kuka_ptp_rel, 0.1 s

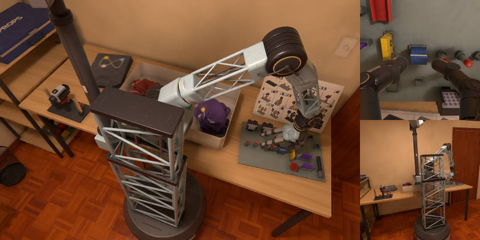R joints 75 49 11 102 -14 33 -154, 318 -604 87, -1 5 -100, -13 99 5, 38, tips 0 -32 176, 30 123 159, 0 29 178, -30 125 157. Torso joints 581. Base. Camera -507 -310 1181, 57 22 -79, 36 -93 0

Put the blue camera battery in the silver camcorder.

PTP_REL {A1 -0.04, A2 0.31, A3 -0.05, A4 -0.03, A5 -0.08, A6 -0.27, A7 0.07}
GRIP(37.8)
